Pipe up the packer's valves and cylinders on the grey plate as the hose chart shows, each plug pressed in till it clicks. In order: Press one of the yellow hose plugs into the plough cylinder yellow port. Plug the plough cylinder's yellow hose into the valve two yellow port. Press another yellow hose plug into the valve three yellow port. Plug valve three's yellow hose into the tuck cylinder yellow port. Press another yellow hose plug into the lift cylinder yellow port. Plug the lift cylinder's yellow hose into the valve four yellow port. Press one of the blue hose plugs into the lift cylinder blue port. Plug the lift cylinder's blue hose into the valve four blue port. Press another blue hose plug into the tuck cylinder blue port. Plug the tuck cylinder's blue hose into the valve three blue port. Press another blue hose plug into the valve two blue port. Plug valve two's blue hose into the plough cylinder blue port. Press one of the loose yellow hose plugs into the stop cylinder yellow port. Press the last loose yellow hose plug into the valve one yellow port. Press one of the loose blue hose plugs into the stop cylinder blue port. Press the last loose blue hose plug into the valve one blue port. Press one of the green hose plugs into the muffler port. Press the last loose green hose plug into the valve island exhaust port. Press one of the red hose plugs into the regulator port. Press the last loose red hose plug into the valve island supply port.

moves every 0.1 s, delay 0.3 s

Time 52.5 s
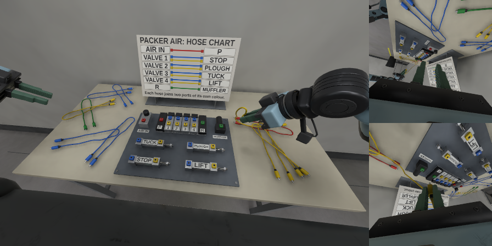C550 R549583326460581543430503429013e635538259 L382570339572567519475500597025e356544253 E505550

R481529494499496500500
R487525499499498500500
R492521501
R495515503
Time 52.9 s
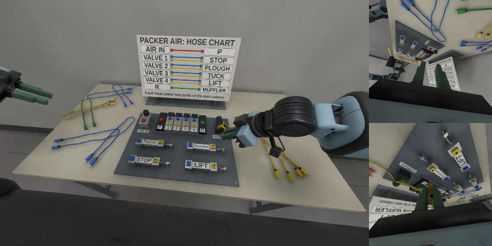C550 R534601319456584532442501419013e628545270 L382570339572567519475500597025e357544253 E505550

R497510503
R499507502
R499504501
hold
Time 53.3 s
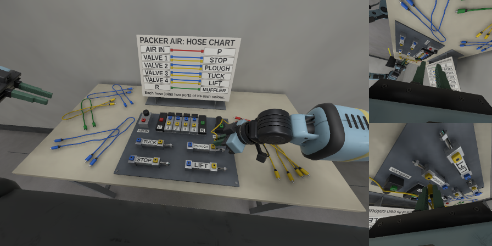C550 R531609320455584531443500418013e625549273 L382569339572567519475500597025e356544253 E505550

hold
hold
R501501499
R501503499501500500500
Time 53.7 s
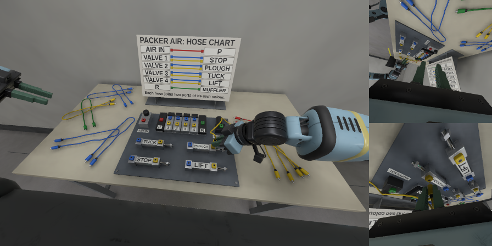C550 R530610320456584532442500418013e625550273 L382570339572567519475500597025e356544253 E505550

R501506500
R501507500
R501508500
R501510500
R501512500
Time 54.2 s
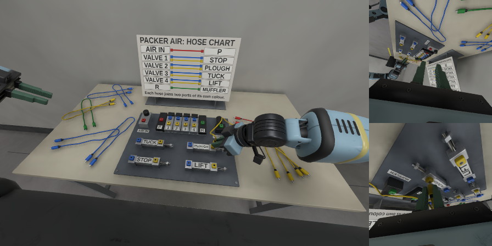C550 R531612320455583532442501418013e625551272 L382570339572567519475500597025e356544253 E505550

R501514500e498503502
R501512500
hold
R501506500
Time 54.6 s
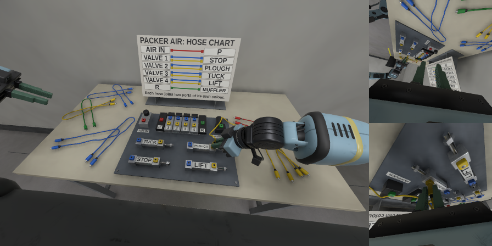C550 R531615320455583533442501418013e625552273 L382570339572567519475500597025e357544253 E505550

R501502500
R501500500
R501498500
hold
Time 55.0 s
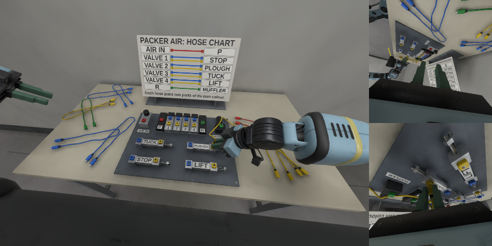C550 R531615320455583533442501418013e625552272 L382570339572567519475500597025e357544253 E505550

hold
R501499500
R501500500500500500516
hold
R500500500
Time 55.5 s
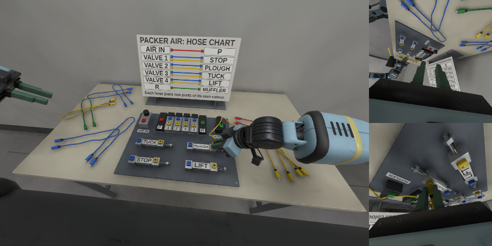C550 R531615320455583532442501418013e624552273 L382570339572567519475500597025e357544253 E505550

hold
R500499500
R504492497
R509484493
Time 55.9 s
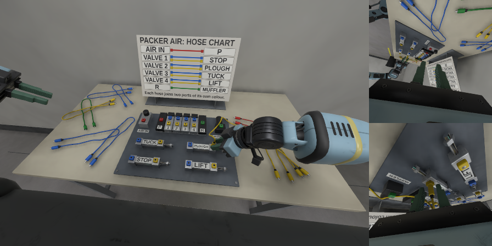C550 R531615320455583532442501418029e624552273 L382570339572567519475500597025e356544253 E505550

R513474489
R518467487
R526464488498498497500
R533466492496496494500
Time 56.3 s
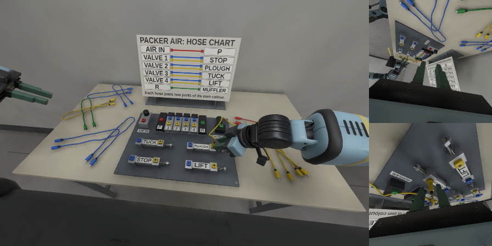C550 R533610318455583532442501418029e627550270 L382570339572567519475500597025e356544253 E505550

R537479502494494491500e507481486
R538494512492491488497e501486498
R535504517491490486507e494491510
R531509518492490485500
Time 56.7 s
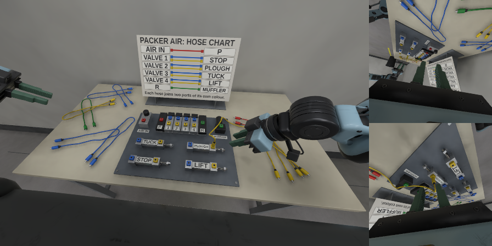C550 R548595315461588526447501415029e634540260 L382570339572567519475500597025e356544253 E505550

R528508518493490484500
R527509516493490484500
R527508516494490484500
R526508516495490484500
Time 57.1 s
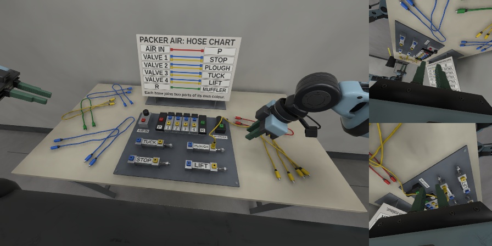C550 R560596321475596512459501409026e632537262 L382569338572567519475500597025e356543253 E505550

R526507516496490484500
R525506515496490484500e485494516
R525506515497490484500e485493515
R525506515498490484500
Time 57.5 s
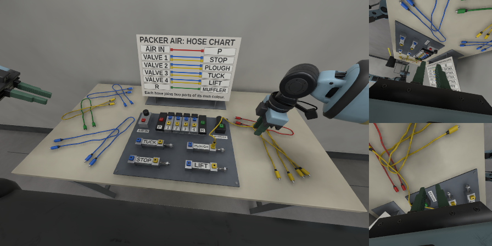C550 R572599328498600501474500403026e626535270 L382569338572567519475500597025e356543253 E505550

R525506515498491483500
R525505516499491483500
R524505517500490484500
R524505517500490484500
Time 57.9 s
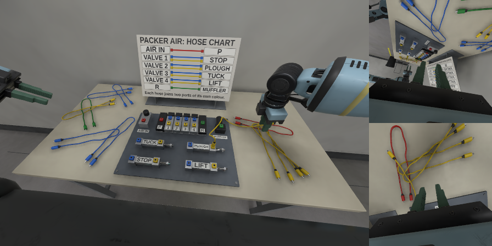C550 R583602335522597498489500401026e620533277 L382570338572567519475500597025e356544253 E505550

R525505518500490483500
R525505518501490483500
R526505519502490484500e490498507
R527504520503490484500e492501506
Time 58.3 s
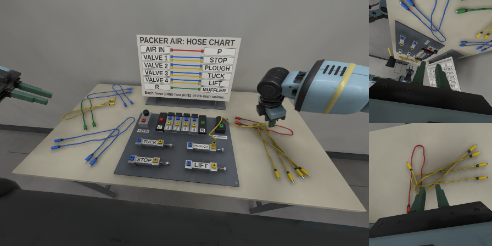C550 R594605342546589502504500400026e615534282 L382569338572567519475500597025e356544253 E505550

R529504522503490484500e493503505
R530508523503490484500e495509504
R529507524504490486500e498516503
R526512520504492488500e500521502
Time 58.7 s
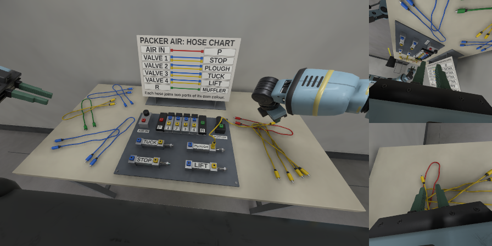C550 R606607351565575513519500402026e610534285 L382570339572567519475500597025e357543253 E505550

R518515514504495492500
R509520507502497496500
R503517503501498498500e499516500
R500514501e500515499
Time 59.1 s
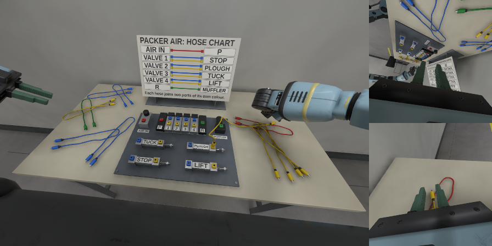C550 R618612361577559526532500405026e608542287 L382570339572567519475500597025e356544253 E505550

R500507500e501508499
hold
hold
R500499500
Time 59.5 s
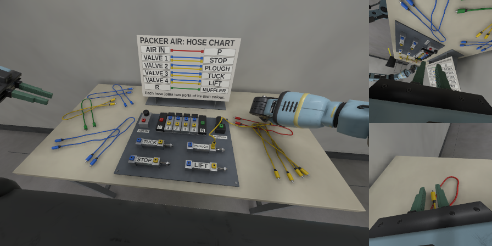C550 R619618362577557527534500406026e608548288 L382570339572567519475500597025e356544253 E505550

R500502500
R499510500
R498518500
R498520499
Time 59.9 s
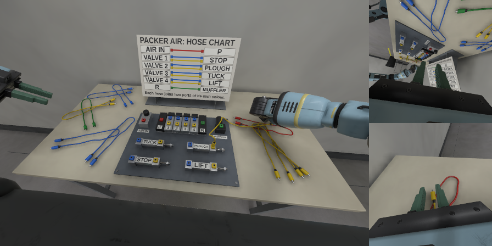C550 R619618362577557528534500406026e608548287 L382570339572567519475500597025e356544253 E505550

R499518499
R500513500
R500509500
hold
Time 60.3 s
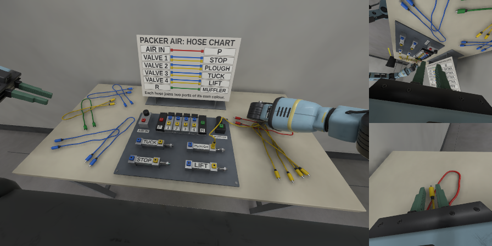C550 R619625361577557527534500406026e606552288 L382570339572567519475500597025e356544253 E505550

hold
R500500500500500500475
hold
hold
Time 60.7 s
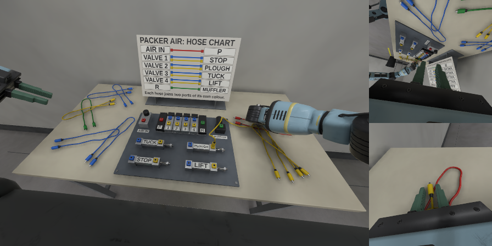C550 R619628361577557528534500406026e605554289 L382570339572567519475500597025e356544253 E505550

hold
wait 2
R499491500
R498480500
R495468500500501502500
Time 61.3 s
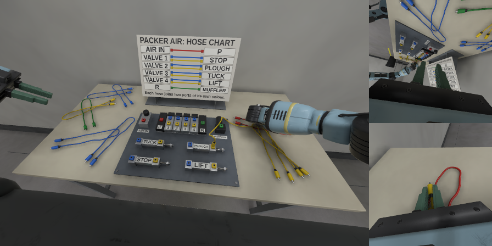C550 R619628361577557527534500406013e605554289 L382570339572567519475500597025e356544253 E505550

R491461499499501505500e508473497
R485455499498501508500
R478454498497501512500
R466463497496502515500
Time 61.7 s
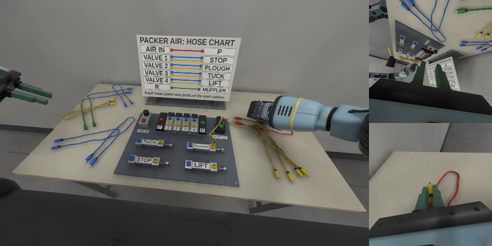C550 R617620361577558527533500406013e607550288 L382570339572567519475500597025e356544253 E505550

R456474496495502516500
R448488497495501517500
R445498497495502518500e486498509
R446503497495502519500e485500510
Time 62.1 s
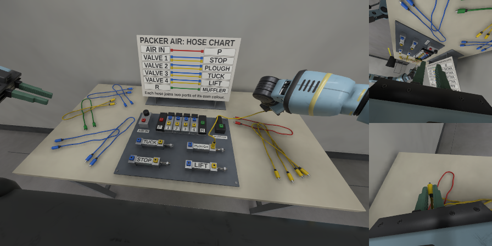C550 R607602361566571524532502405013e610538286 L382570339572567519475500597025e356544253 E505550

R448502498496502519500e487502508
R449502497496502519500e487504508
R449502496495501518500
R449502496495501518500
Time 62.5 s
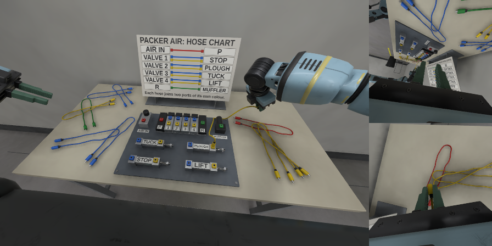C550 R584599359545588516529503404013e605536289 L382570339572567519475500597025e357544253 E505550

R449502496495502519500
R449501496496502519500
R449501496496502519500e488509506
R448501495495502519500e487509506
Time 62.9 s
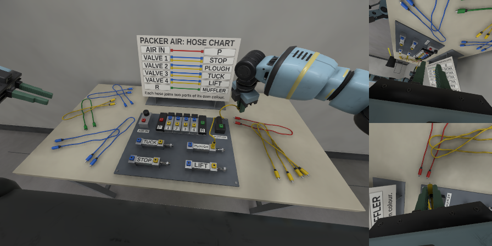C550 R561600357519598508525503403013e599539293 L382570339572567519475500597025e356544253 E505550

R446499496495501518500e484511506
R445499496496501518500e483513506
R442498496496502518500e480514506
R442500496496502517500e477515506
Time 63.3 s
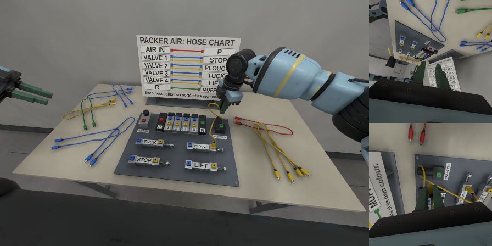C550 R539600355491600501521503402013e593543295 L382570339572567519475500597025e356544253 E505550

R442501497497501516500e474515506
R448504497497501513500e475514505
R456507497498501509500
R468514498499501506500
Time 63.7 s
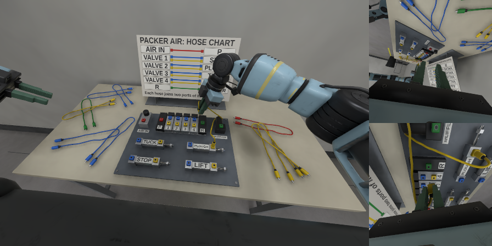C550 R511600353463593494518501402013e581551299 L382570339572567519475500597025e356544253 E505550

R479517499500500503500
R488518499
R493515499
R497511500
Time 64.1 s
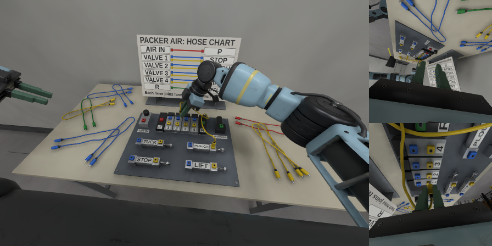C550 R494603352452587492517500401013e574555300 L382569339572567519475500597025e357544253 E505550

R499508500
hold
hold
hold
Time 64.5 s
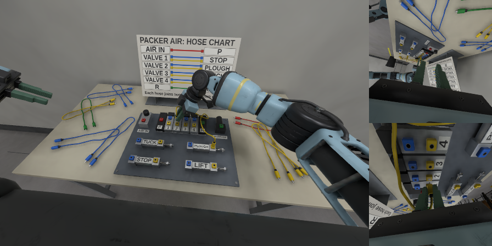C550 R490610352451587492517500401013e570559300 L382569338572567519475500597025e356544253 E505550

R500501500500500501500
R500502500501500502500
R500504500
R500506500
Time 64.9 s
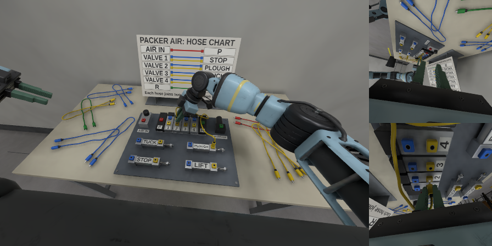C550 R490611352451587492517501401013e570560299 L382569339572567519475500597025e356544253 E505550

R500509500
R499511500
R499512500
R500514500
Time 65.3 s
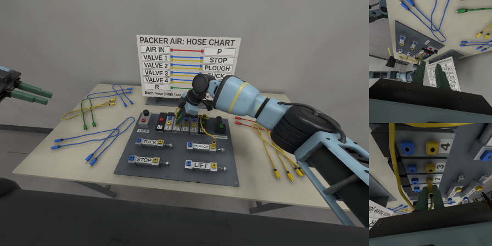C550 R490613352450586493517502401013e570561299 L382569339572567519475500597025e356544253 E505550

R500512500
R500510500
R499506500
R499503500
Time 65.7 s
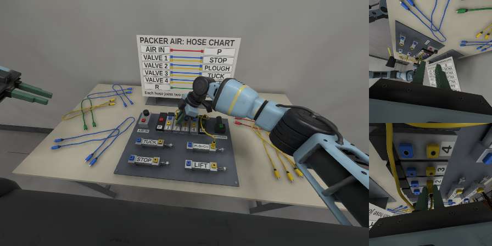C550 R490615352449586493517502401013e570563299 L382569339572567519475500597025e356544253 E505550

R499501500e499495501
R499499500
hold
R499499500500500500500
hold
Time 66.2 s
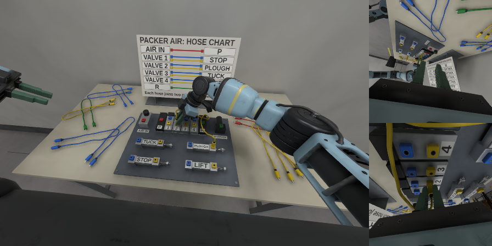C550 R490615351450586493517501401013e570562299 L382570339572567519475500597025e356544253 E505550

hold
R500500500
R500501500500500500516
hold
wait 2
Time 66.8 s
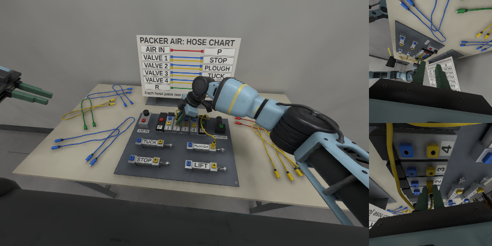C550 R490615352450586493517501401013e570562299 L382570339572567519475500597025e356544253 E505550

R501499500
R505492500
R510483501
R516473503
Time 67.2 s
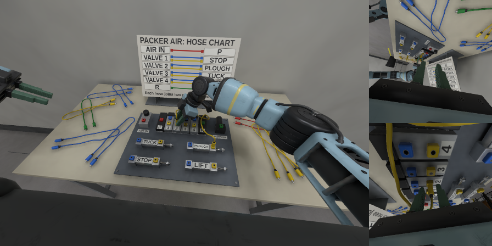C550 R490615351450586493517501401029e570562299 L382570339572567519475500597025e356544253 E505550

R521466503
R529462501500501499500
R536464497500503497500e532478496
R544477491500507493500e539479491
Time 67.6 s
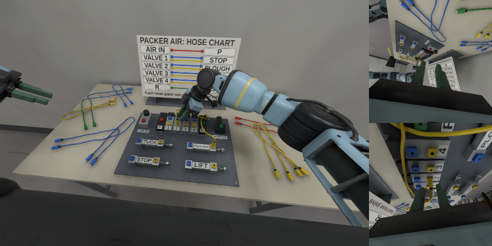C550 R496606352450586493517502401029e574558299 L382570339572567519475500597025e356544253 E505550

R549492484501509490497e543485486
R551502481501511488507e543489483
R550508479499512486500e537491483
R547510479498513486500e530491484
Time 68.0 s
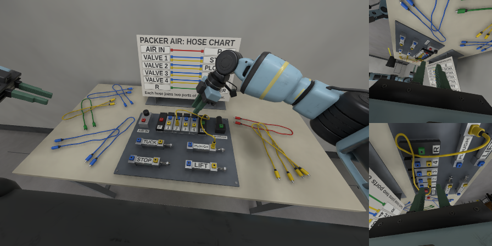C550 R513593350456590497509501400029e588550297 L382570339572567519475500597025e357544253 E505550

R545509480498513486500
R544509481498513486500
R543509482497513486500
R541508482496513486500
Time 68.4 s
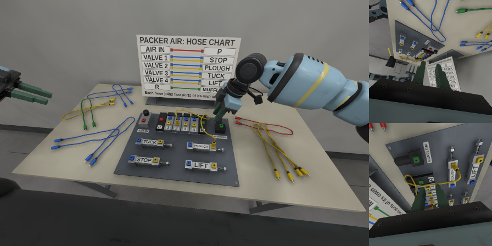C550 R534596341475597504491501400026e605545289 L382569339572567519475500597025e356544253 E505550

R540508482495512486500e512492490
R540507482495512486500
R540506482495513487500
R539507481494513487500
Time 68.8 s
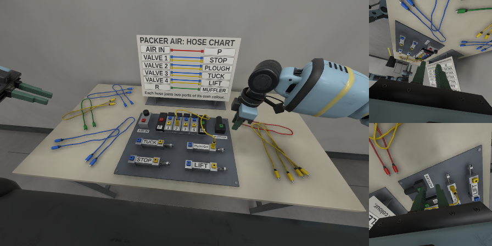C550 R553600333497600502471501404026e614543283 L382570339572567519475500597025e356544253 E505550

R539507481493513487500
R539506480492513488500
R540506479492513488527e510498490
R540506479491513489500e509498490
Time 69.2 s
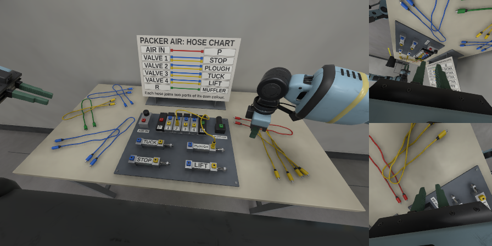C550 R571603325516598493453501412026e619541279 L382570339572567519475500597025e356544253 E505550

R540506478491513489500e510501489
R541506477491512489500e511501487
R544507475490512490500e510496488
R546506475490513491500e511495486
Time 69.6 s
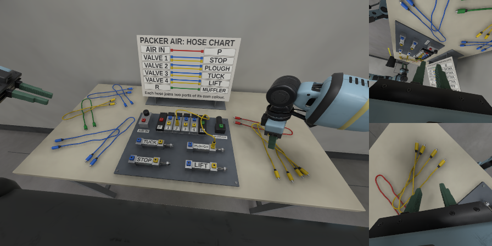C550 R588606316529593476436500423052e624541274 L382570339572567519475500597025e357544253 E505550

R547508474490512492500e512502484
R544508477491510493500e511505484
R537509480493507495500e509505487
R524514487496504497500
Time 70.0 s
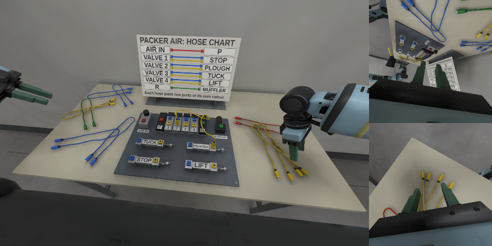C550 R608608304536583457423500436053e629540268 L382570338572567519475500597025e357544253 E505550

R512517494498503498500
R504516498
R501512500
R500506500
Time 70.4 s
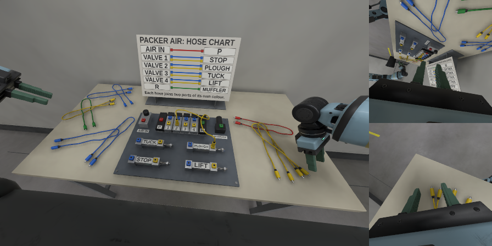C550 R622614297536576446417500444053e633542262 L382569338572567519475500597025e356544253 E505550

hold
hold
R500500501500500500465
hold
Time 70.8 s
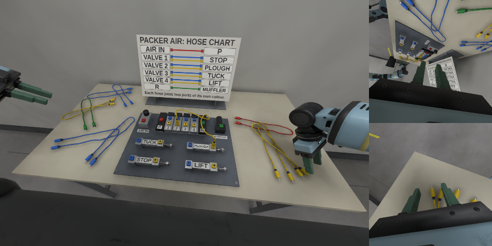C550 R623618297536576445417500445053e632545263 L382569338572567519475500597025e356544253 E505550

hold
hold
hold
hold
R499501500
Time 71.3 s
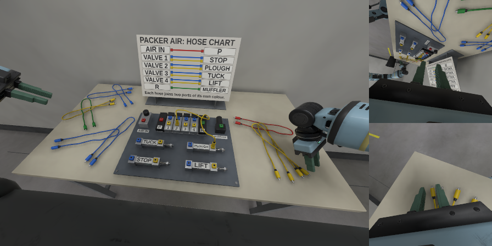C550 R623618297536576445417500445020e632545263 L382569338572567519475500597025e356544253 E505550

R496503504
R493507509
R488515516500501500500
R486521519
R490519513500501500500
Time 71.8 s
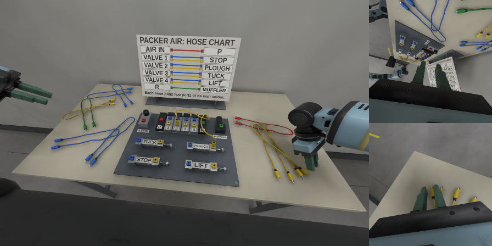C550 R621619298536576445417500445018e631546266 L382569338572567519475500597025e356544253 E505550

R497514506
R500509501500500500500
R500506500500500500540
R500504500500500500540
